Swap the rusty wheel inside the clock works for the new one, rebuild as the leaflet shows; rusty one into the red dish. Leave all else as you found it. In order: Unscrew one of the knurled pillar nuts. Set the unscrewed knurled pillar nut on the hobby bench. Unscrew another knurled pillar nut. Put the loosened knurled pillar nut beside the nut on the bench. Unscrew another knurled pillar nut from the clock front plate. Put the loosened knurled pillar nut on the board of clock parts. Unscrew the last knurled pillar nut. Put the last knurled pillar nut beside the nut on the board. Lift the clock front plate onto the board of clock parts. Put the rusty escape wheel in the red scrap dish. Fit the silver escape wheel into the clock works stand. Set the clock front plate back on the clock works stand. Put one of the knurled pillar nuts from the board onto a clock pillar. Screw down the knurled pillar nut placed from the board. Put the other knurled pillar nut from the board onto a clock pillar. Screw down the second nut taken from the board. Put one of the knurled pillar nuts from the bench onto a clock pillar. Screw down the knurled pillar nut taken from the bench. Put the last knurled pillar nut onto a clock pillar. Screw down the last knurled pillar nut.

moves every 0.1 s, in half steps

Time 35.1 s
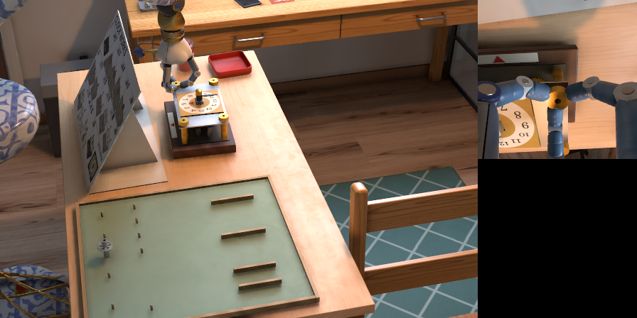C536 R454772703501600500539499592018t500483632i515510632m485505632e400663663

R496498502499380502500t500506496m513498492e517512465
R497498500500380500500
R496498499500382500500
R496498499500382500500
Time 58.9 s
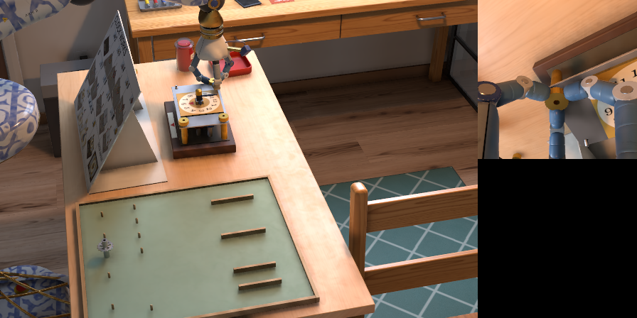C536 R478773708500600500433500425019t500483632i514508632m484509632e404689681

R499498502500388500500t500506496i490494493m512494493
R499498502500382500500t500507496i489494493m513494492
R497498500500380500500
R498498499500380500500
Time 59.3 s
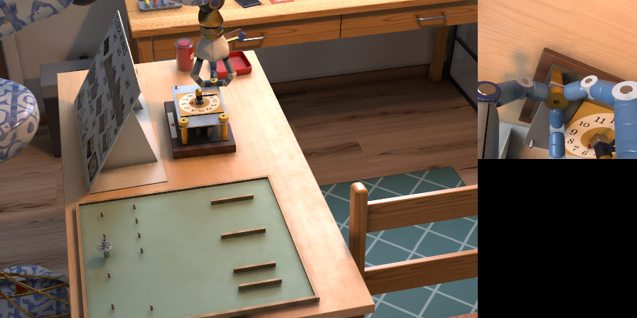C536 R478773708500600500516500401018t500483632i515508632m485509632e405688679

R498498499500380500500m511494493
R498498499500380500500
R498498499500382500500
R498498499500380500500
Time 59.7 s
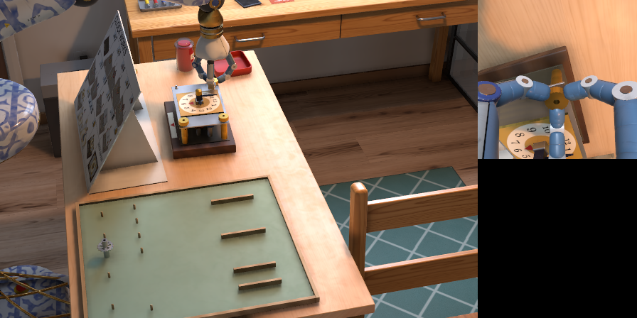C536 R478773708500600500587500450018t500483632i515508632m485509632e406687676

R498498499500380500500
R500500497500380500500
R500500497500380500500
R500500497499380502500
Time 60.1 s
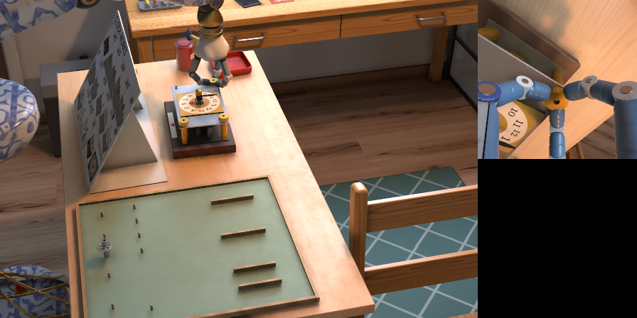C536 R478773708501600500593499538018t500483632i515508632m485509632e407687673

R500500497499382502500
R500498497500380500500
R501498496500380500500
R503500497500382500500
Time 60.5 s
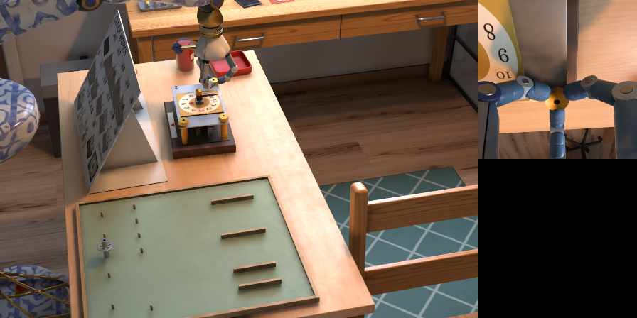C536 R478773708500600500528500596018t500483632i515508632m485509632e409688671

R501498498500380500500
R501498498500380500500
R501500498500380500500
R501500498500382500500
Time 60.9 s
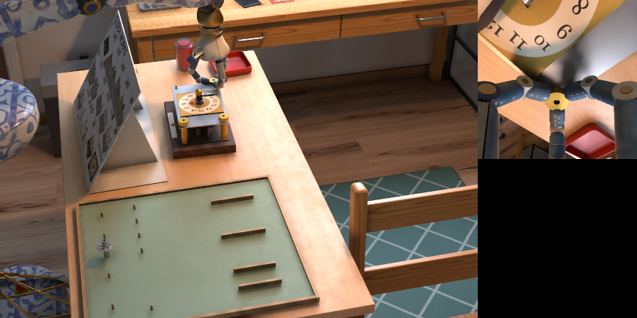C536 R478773708500600500443500582018t500483632i515508632m484509632e410688668

R501500498500380500500
R503500500500380500500
R502500501500380500500
R500500500500382500500
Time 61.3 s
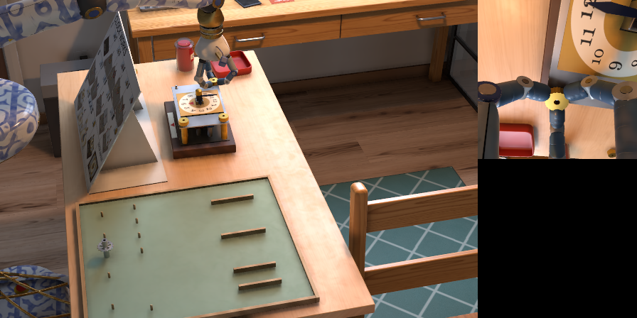C536 R478772708500600500400500506018t500483632i515508632m484509632e411690666

R500500500500416500500
R500500500500464500500
Rt500506496
Rt500504498i492496495m508496495
Rt500503498i493496496m508496496
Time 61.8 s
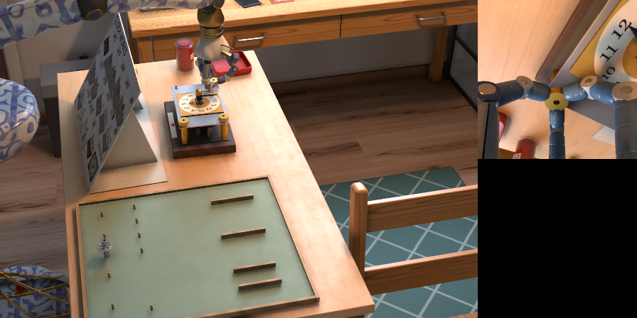C536 R478772708500600500402500480019t500483632i514508632m484509632e411690665

Rt500502499i497498498m504498498
R499500502500504500500t500501500i499500500m501500500
R499500502500538500500t500499500i501501500m499500500
R500500500500584500500t500498500i501501500m499501500e499498502
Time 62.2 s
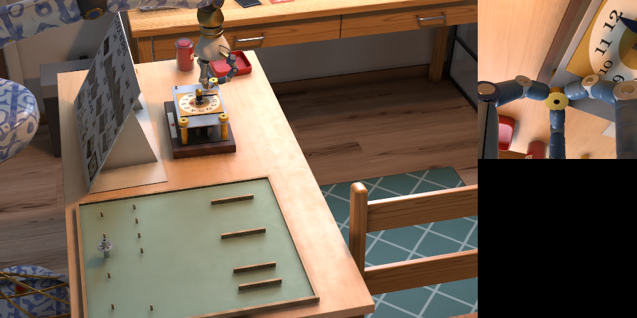C536 R478772708500600500400500500022t500481632i516508633m483510633e411690665

R500500500500612500500t500498499i501501499m498501499
R502500501500618500500t500496499i503502499m497501499
R500498500500618500500t500494500i505503500m495502500
R499498502500620500500t500496500m497502500
